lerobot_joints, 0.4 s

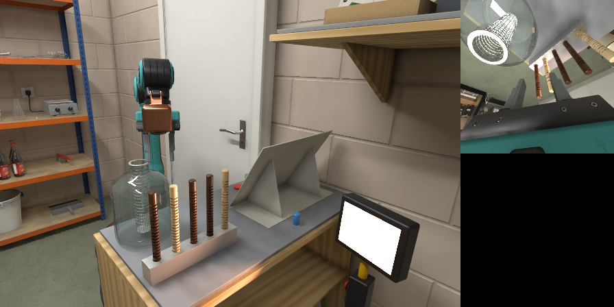R joints 22 1 86 -2 74 6, 680 -265 282, 29 -16 -94, 48 88 0, 49. Camera 1347 -598 517, -72 63 -29, 65 76 1
{"j1.pos": 22.5, "j2.pos": 0.7, "j3.pos": 85.5, "j4.pos": -2.1, "j5.pos": 74.1, "j6.pos": 6.2, "grip.pos": 44}

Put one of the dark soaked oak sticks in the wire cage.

{"j1.pos": 17.4, "j2.pos": 8.3, "j3.pos": 76.9, "j4.pos": -3.7, "j5.pos": 74.9, "j6.pos": 10.8, "grip.pos": 33}
